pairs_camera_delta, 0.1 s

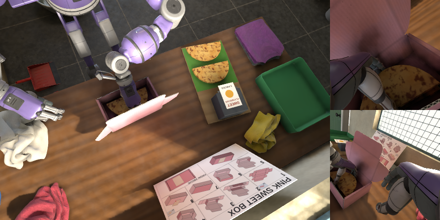R -372 -6 619, 21 16 96, 79 55 -26, 40, tips 15 19 124, 23 74 125, 6 74 125, -10 40 66. L -154 -24 829, -8 26 96, -47 -86 20, 92, tips 15 10 124, 21 -97 125, 4 -97 125, -12 -95 122. Base. Camera 843, 8 -27 -96

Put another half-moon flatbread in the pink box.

R: position x=+0 y=+0 z=+0 grip=+1 thumb thumb_x=+0 thumb_y=+0 thumb_z=+0 index index_x=+0 index_y=+1 index_z=+0 middle middle_x=+0 middle_y=+0 middle_z=+0 ring ring_x=+0 ring_y=+0 ring_z=+0 | L: position x=-2 y=+4 z=+15 rotation rx=-0.2 ry=+0.0 rz=+0.0 grip=-14 thumb thumb_x=+0 thumb_y=-10 thumb_z=+2 index index_x=+0 index_y=+6 index_z=+0 middle middle_x=+0 middle_y=+2 middle_z=+0 ring ring_x=+0 ring_y=+2 ring_z=+0 | base forward=+0 left=+0 turn_left=+0.0
